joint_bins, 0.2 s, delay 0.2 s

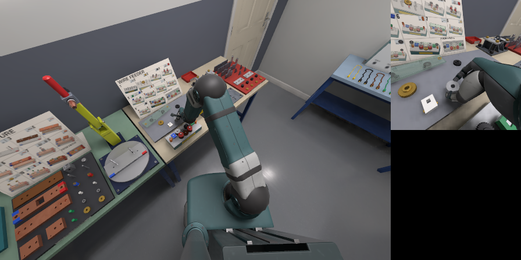R joints -25 50 108 -25 46, 603 291 55, 9 52 -85, 98 -18 -1, 18, tips 15 24 124, 15 69 125, 7 45 63. Torso joints 716. Base. Head -2 57. Camera 10 171 804, 54 -1 -84, -3 -100 0

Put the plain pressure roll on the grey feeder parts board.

128 131 127 127 128 7 128 128 128 128 128 128 128 128 128 128 128 128 128 128 128
